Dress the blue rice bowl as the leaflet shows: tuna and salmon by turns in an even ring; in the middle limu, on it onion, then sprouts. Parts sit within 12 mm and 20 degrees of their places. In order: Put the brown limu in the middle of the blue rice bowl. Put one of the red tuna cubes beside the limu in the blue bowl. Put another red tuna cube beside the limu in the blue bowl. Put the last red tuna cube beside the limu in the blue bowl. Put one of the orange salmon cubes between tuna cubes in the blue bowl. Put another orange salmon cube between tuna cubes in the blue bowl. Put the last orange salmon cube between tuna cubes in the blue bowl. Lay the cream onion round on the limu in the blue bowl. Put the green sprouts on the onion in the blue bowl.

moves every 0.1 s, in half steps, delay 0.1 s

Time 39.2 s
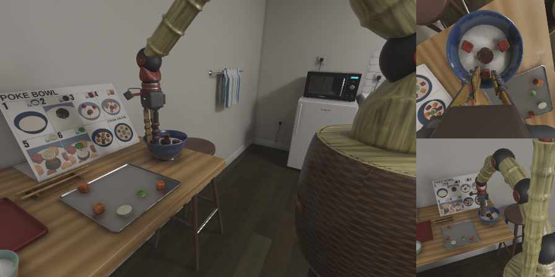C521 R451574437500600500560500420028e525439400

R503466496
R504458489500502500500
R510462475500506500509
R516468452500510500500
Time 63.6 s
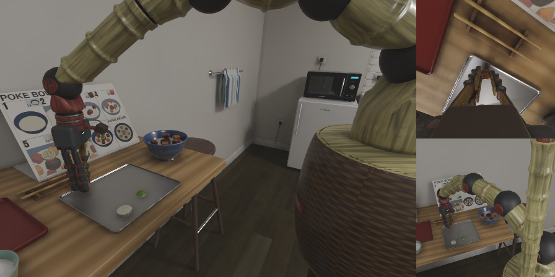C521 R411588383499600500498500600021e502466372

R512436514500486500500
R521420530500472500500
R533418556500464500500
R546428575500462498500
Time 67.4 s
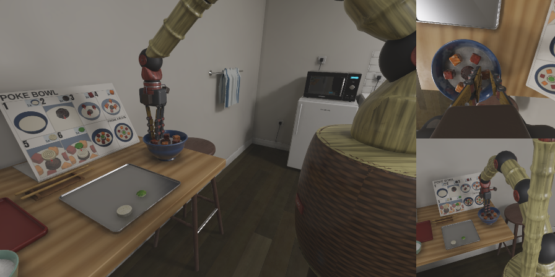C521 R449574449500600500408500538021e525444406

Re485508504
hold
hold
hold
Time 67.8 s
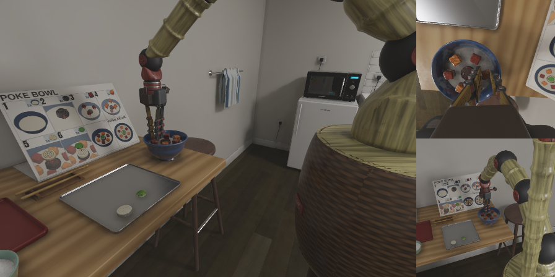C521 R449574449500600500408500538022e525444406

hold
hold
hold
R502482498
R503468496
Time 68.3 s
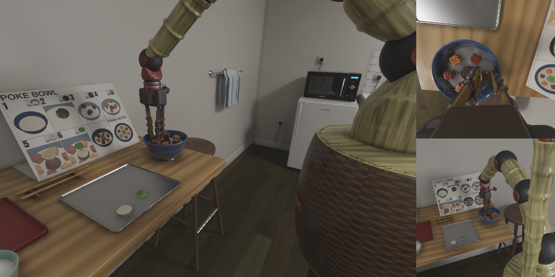C521 R449574449500600500408500538027e525444406

R502458488500494500500
R503462472500486500524
R501472447500478500500
R501480423500472500500
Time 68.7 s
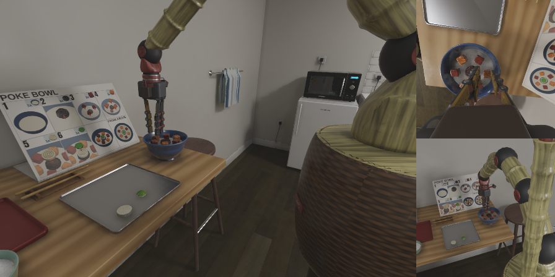C521 R450567445500600500405500532027e527439403

R502488405500470500500
R502490397500470500500
R502492393500468500500
R502494393500468500500
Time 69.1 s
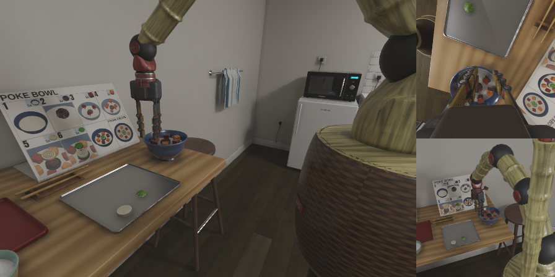C521 R449565425500600500401499510042e527433393

R502498393500470500500
R502502393498470500500
R502504393498468500500
R502506395498468500500
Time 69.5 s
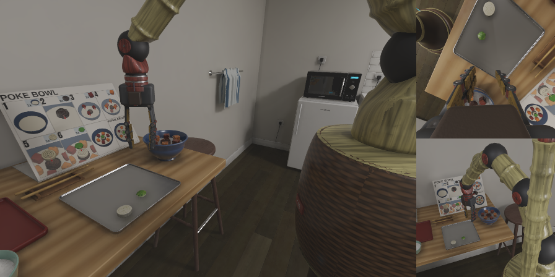C521 R449566402500600501401500487051e528428382

R502506395498470500500
R504512395498470500500
R504518397500470500500
R503522401500468500500
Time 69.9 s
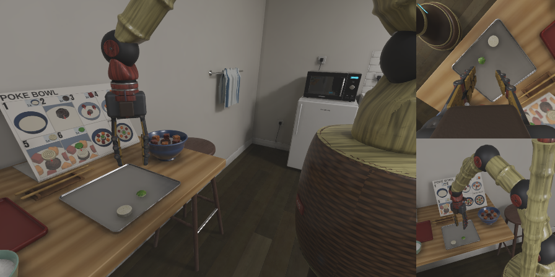C521 R449569379500600501407500464051e527427370

R501528413498468500500
R502534429498470500500
R502536456498476502500
R502530478498482502500
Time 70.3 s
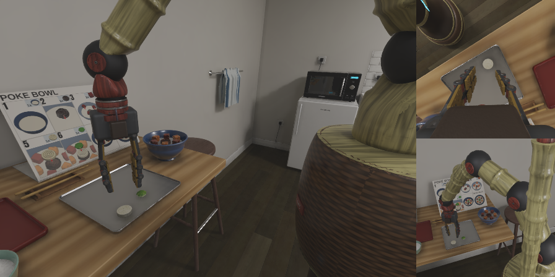C521 R449576362500600501417501444051e524431361

R503516494
R504502501
hold
hold
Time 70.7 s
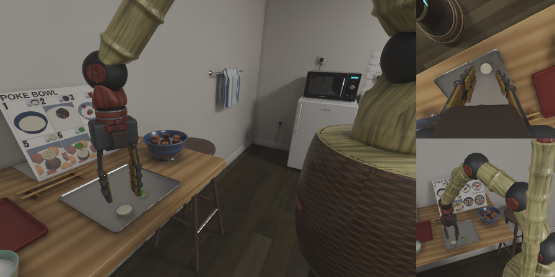C521 R449579360500600500420500440051e522433359

hold
hold
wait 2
R501496504
hold
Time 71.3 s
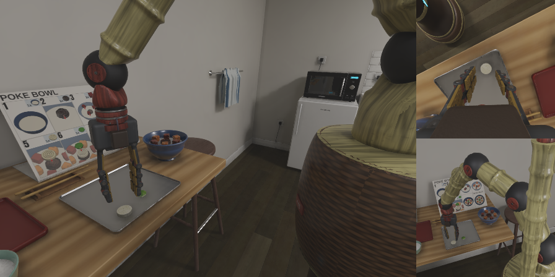C521 R449579360500600500420500440051e522433359

R503496505
R504496503
hold
R502498500
R502510498
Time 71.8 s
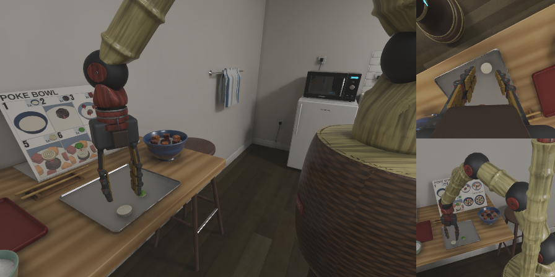C521 R449579360500600500420500440051e522433360

R502526498
R502542498
R502546500
R504540503
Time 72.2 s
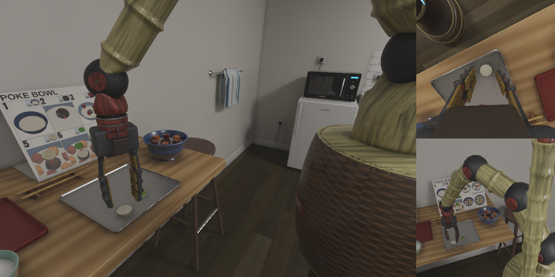C521 R449585360500600500420500440051e520437359

R504526503
R504512503
hold
hold
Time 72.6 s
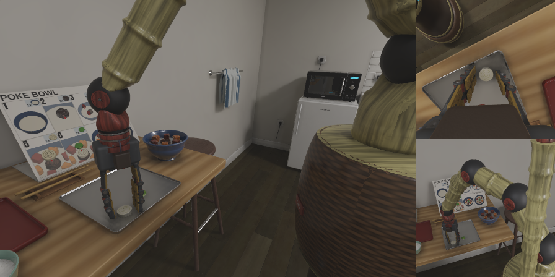C521 R449592360500600500420500440051e517441359

hold
R502496500500500500481
hold
hold
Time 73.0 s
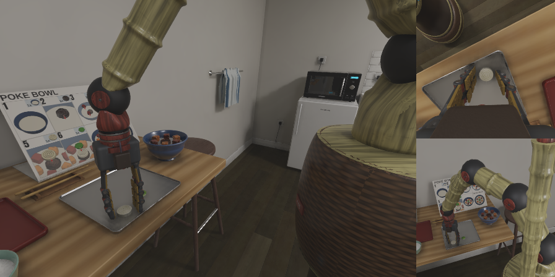C521 R449592360500600500420500440051e517441359

hold
hold
hold
R504494503
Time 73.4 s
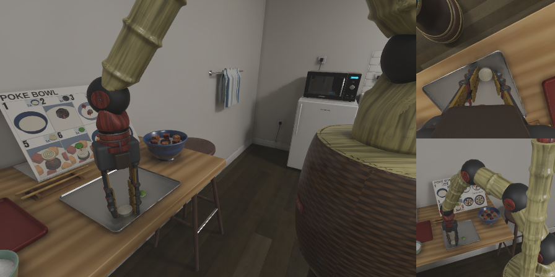C521 R449592360500600500420500440035e517441359

R504480503
R503462505
R504438515
R507424532
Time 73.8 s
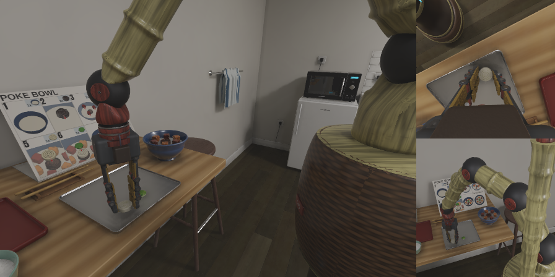C521 R449587360500600500420500440035e519439359

R508424558
R512434583
R513446598
R514456604
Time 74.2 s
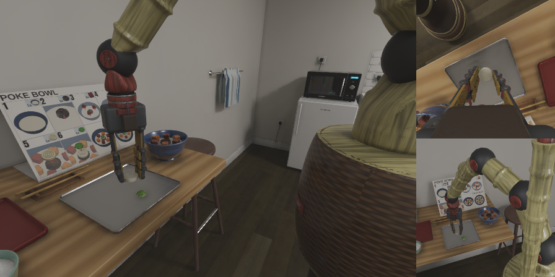C521 R451572374499600500420500440035e526429365

R514466606
R516474608
R516478608
R515482610
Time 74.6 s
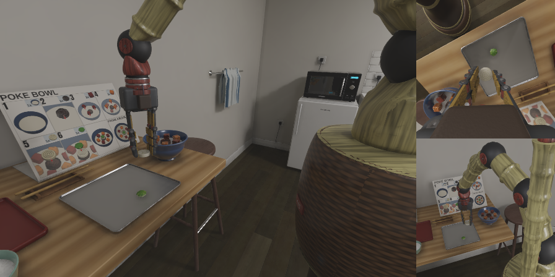C521 R454566397500600500420500440035e530426376

R515486610
R518490609
R516494608
R516498608
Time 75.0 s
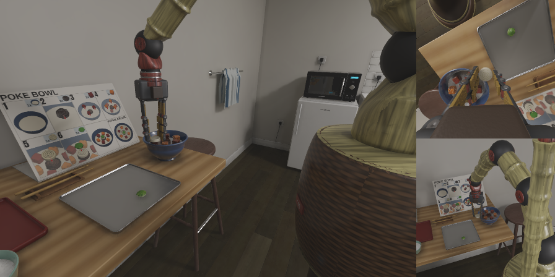C521 R457563420500600499420500440035e532426388

R515502600
R513506590
R511510565
R508512538
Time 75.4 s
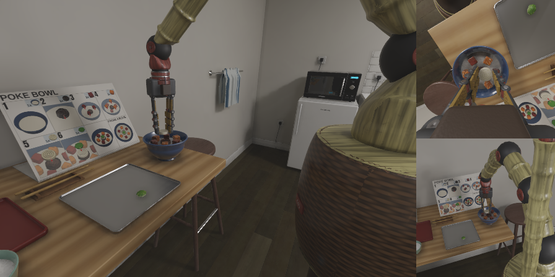C521 R460565441500600499420500440035e533430399

R506508513
R502500502
hold
hold
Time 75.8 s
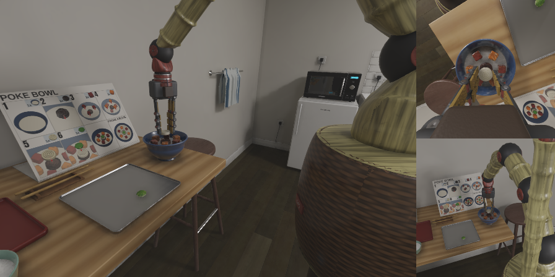C521 R460567445500600500420500440035e532433402

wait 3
R503496494
R503496492
hold
hold
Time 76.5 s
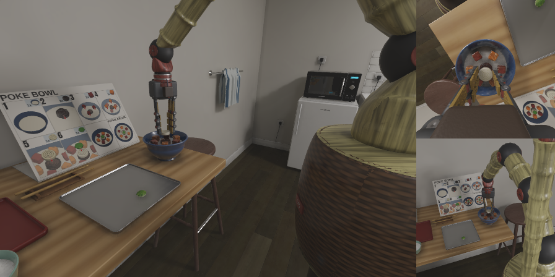C521 R460567444500600500420500440035e532432402

hold
R500510498
R502522498
R503528496
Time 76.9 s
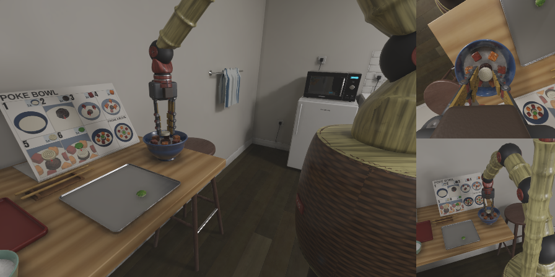C521 R460569444500600500420500440035e532433402

R502522498500500502506
R502512498
hold
hold
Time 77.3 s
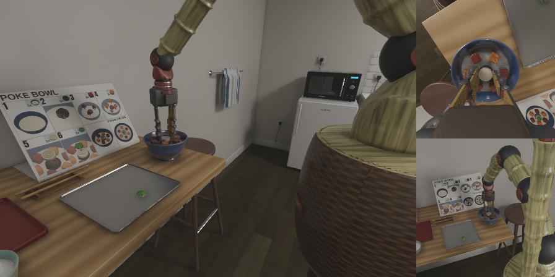C521 R460574444500600500420500440035e531436403

hold
hold
hold
hold
R503482496
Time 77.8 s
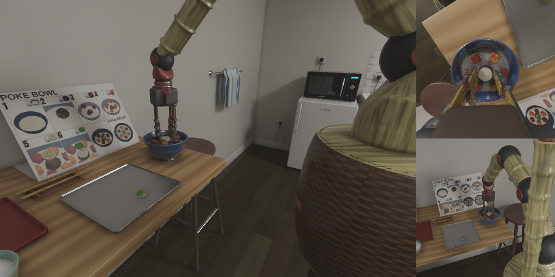C521 R460573444500600500420500440041e531436403

R501468494
R501462484502502500500
R502468468500504500500
R498476443500506500500
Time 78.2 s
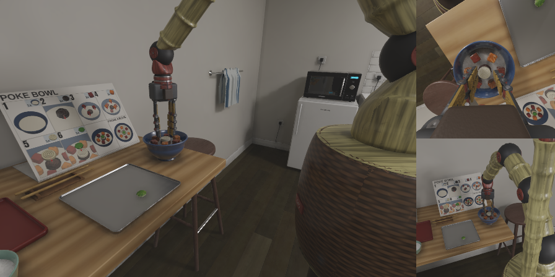C521 R460568442499600500420500441041e532433401

R494482420500508500500
R492488403500510498500
R491492397500510498500
R494498395498510500500
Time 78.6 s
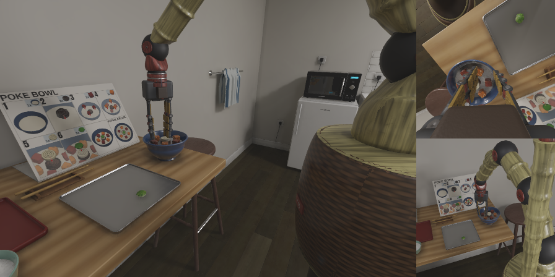C521 R459565425500600501416500446041e533428393

R493504397498510500500
R493506397498510500500
R491510397498510500500
R493518399498510500500
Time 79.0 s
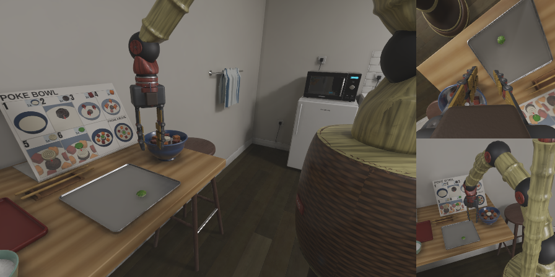C521 R456566403500600501412500452041e531426382

R494526404500510500500
R494534416500510502500
R496538432498510502500
R499538459498508502500
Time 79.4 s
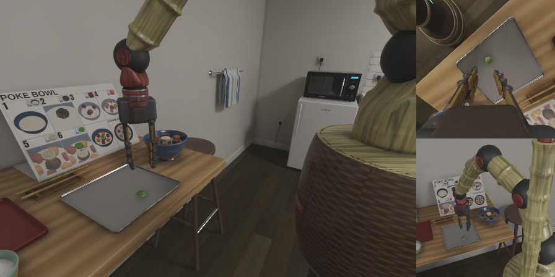C521 R454573383500600501409500459041e528428372

R501532482498506500500
R501516496
hold
R504496503
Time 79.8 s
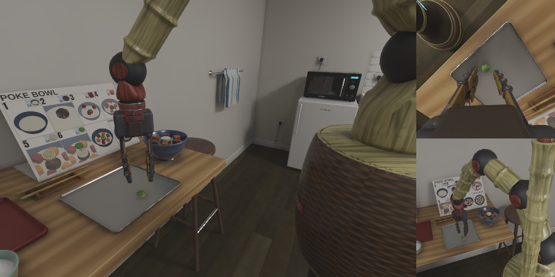C521 R454579379500600500407500462041e525432370

hold
hold
hold
hold
hold
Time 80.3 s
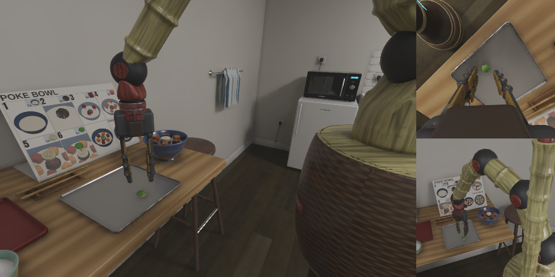C521 R454579379500600500407500462041e525432370

R503496505
hold
hold
hold
R502512500
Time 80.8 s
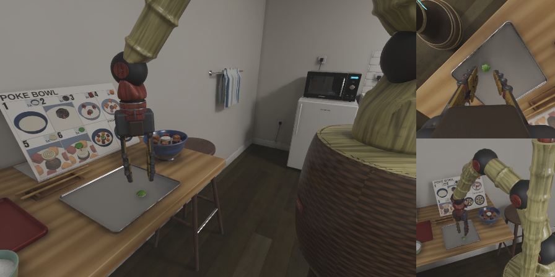C521 R454579380500600500407500462041e525432370

R500526500
R502542500
R500546502
R502540502
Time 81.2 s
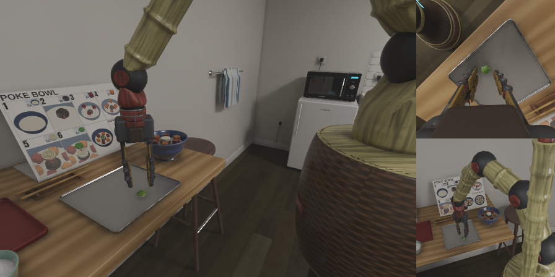C521 R454585379500600500407500462041e522435370

R502526502
hold
R504500501
hold
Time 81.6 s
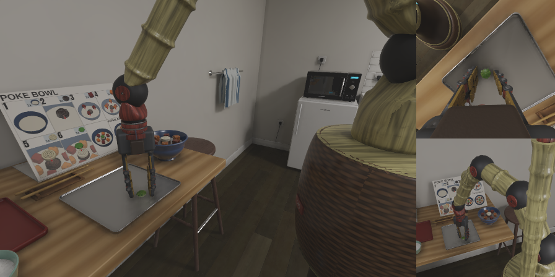C521 R454592380500600500407500462041e520440371

hold
R502498500500500502484
hold
R504496503500500500500
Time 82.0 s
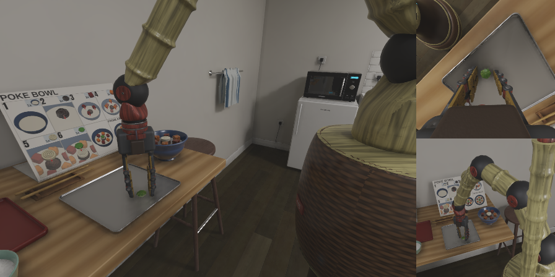C521 R454592379500600500407500462041e520440370

hold
hold
hold
hold
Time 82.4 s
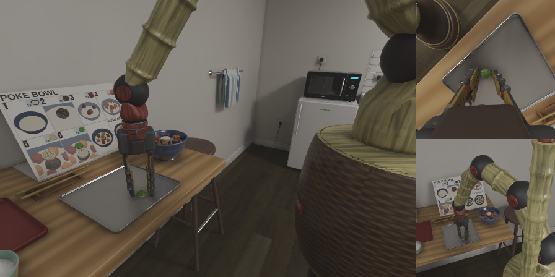C521 R454591380500600500407500462032e520440371

hold
R502494500
R502482500
R502466502
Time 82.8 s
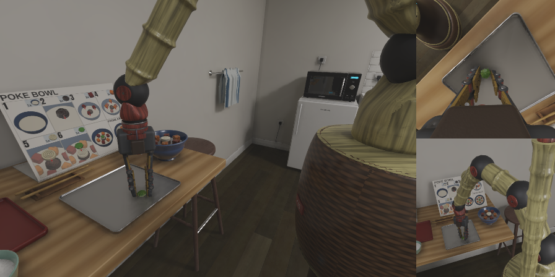C521 R454591380500600500407500462027e520440371

R502444511
R506428521
R507422544
R509428566
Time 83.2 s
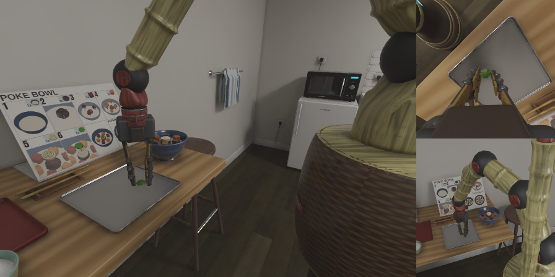C521 R454581381499600500407500462027e524433371

R510440585
R510452593
R511464599
R511468601
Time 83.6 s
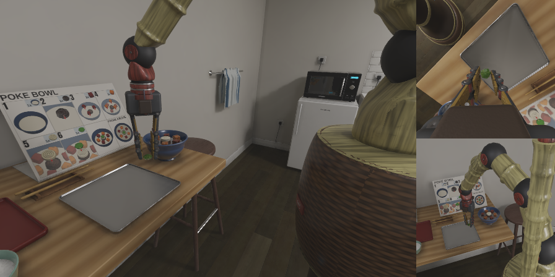C521 R456569398500600500407500462027e530426379

R513476602
R513484602
R513490602
R511496599
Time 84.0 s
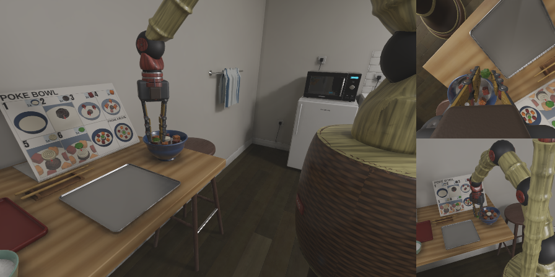C521 R458564420500600499407500462027e533426389

R510500593
R511508579
R507510556
R504512533
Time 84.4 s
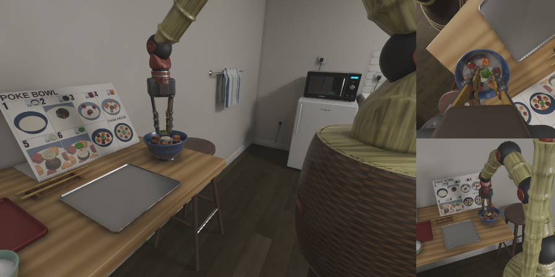C521 R460565440500600499407500462027e533430399

R504506513
hold
R503496496
hold
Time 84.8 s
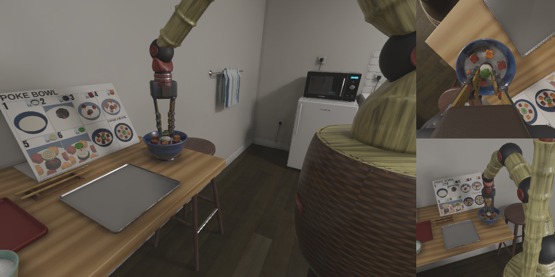C521 R461567445500600500407500462027e533432402

Re489500504
hold
hold
hold
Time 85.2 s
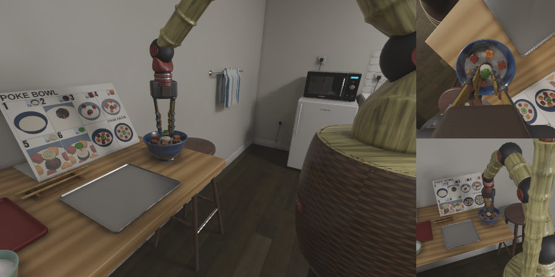C521 R461567445500600500407500462027e532432402

hold
hold
R503496496
R501496494
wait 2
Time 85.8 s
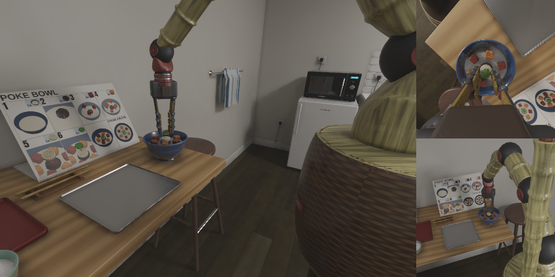C521 R461567444500600500407500462027e532432402

hold
R500504498
R498512500
R498516498
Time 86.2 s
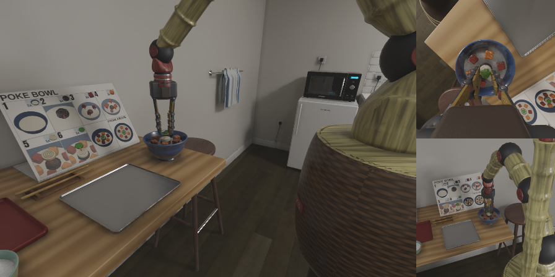C521 R460568444500600500407500462027e532432402

R500512498500500500511
R502506498
R502500498
hold
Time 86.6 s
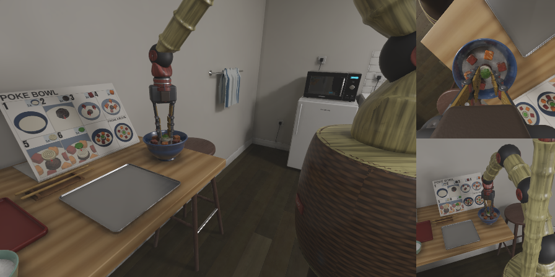C521 R460571444500600500407500462027e531434403

hold
hold
hold
hold
R503482496
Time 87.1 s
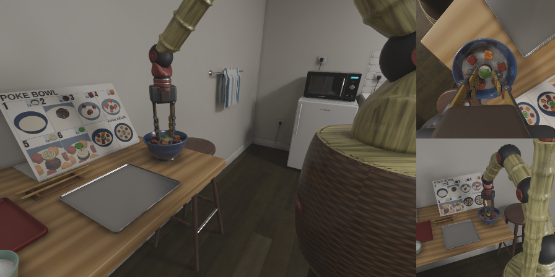C521 R460571444500600500407500462038e531435403

R503466496
R502442498
R505428497500500500532
R507412493
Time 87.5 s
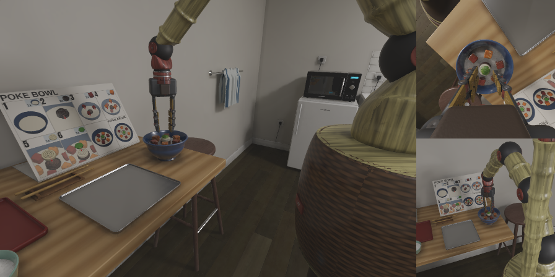C521 R460563444500600500407500462038e533431402

R512406492
R519410487
R527426482500500500500
R525448484
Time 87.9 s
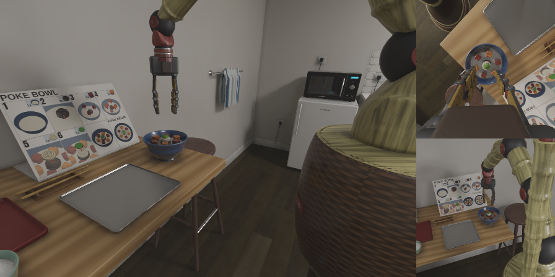C521 R463545442500600500407500462052e540421397

R519464487
R509482493
hold
hold
